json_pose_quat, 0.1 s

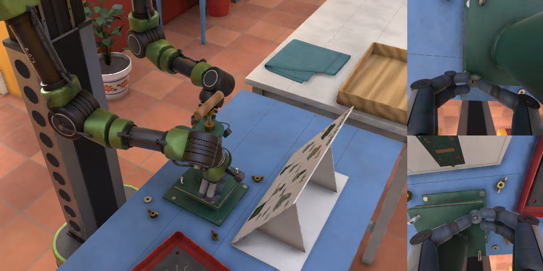R 514 -60 852, -1 0 -100, 0 -100 0, 11, tips 0 -14 129, 12 15 131, -12 15 130. L 399 56 852, 0 -4 -100, -1 -100 4, 11, tips 0 13 129, 12 -15 131, -12 -15 131. Base. Camera 928 -741 1737, -42 64 -64, 84 54 -1
{"right": {"position": [0.514, -0.060, 0.852], "rotation": [0.001, -1.000, 0.002, 0.003], "gripper": 0.011, "thumb": [0.000, -0.014, 0.129], "index": [0.012, 0.015, 0.131], "middle": [-0.012, 0.015, 0.130]}, "left": {"position": [0.399, 0.056, 0.852], "rotation": [0.021, 1.000, -0.004, 0.000], "gripper": 0.011, "thumb": [0.000, 0.013, 0.129], "index": [0.012, -0.015, 0.131], "middle": [-0.012, -0.015, 0.131]}, "base": [0.000, 0.000, 0.000]}

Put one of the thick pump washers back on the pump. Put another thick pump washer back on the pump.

{"right": {"position": [0.515, -0.061, 0.845], "gripper": 0.000, "thumb": [0.000, -0.009, 0.126], "index": [0.012, 0.010, 0.128], "middle": [-0.012, 0.011, 0.129]}, "left": {"position": [0.398, 0.056, 0.845], "gripper": 0.000, "thumb": [0.000, 0.008, 0.125], "index": [0.012, -0.011, 0.129], "middle": [-0.012, -0.010, 0.129]}}
